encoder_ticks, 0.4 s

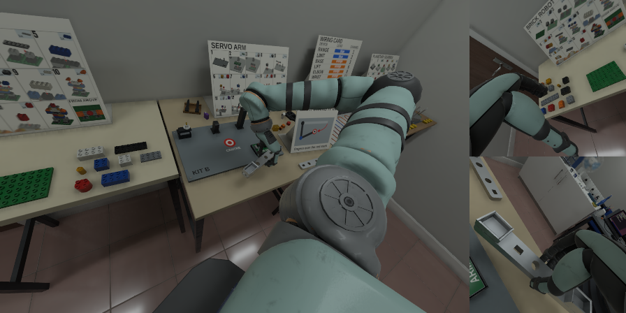R joints 105 115 -109 125 -111 125 -15, 265 -437 868, -2 0 -100, -100 6 2, 23, tips 12 18 105, 18 53 105, 3 54 105. L joints 106 89 -54 118 123 -107 90, 492 252 1102, 0 0 -100, -100 0 0, 81, tips 13 10 103, 18 -89 104, 3 -90 105. Torso joints 153. Base. Head -49 41. Camera 174 -65 1260, 32 -57 -75, -73 -65 19
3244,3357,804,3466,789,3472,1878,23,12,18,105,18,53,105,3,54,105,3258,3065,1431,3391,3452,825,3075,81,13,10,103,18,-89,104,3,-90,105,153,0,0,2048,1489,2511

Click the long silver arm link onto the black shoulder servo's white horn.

3323,3230,806,3492,609,3597,1632,8,14,36,100,18,42,101,3,48,103,3254,3066,1431,3394,3449,829,3074,81,13,10,103,18,-89,104,3,-90,105,155,0,0,2048,1490,2511
